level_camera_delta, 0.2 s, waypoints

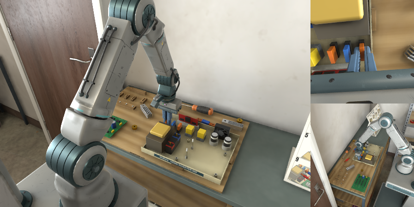R 37 656 797, 0 100 1, -86 0 51, 8. Base. Camera 702, -1 57 82, 100 2 0

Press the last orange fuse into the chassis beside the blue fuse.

R500510499499500500492
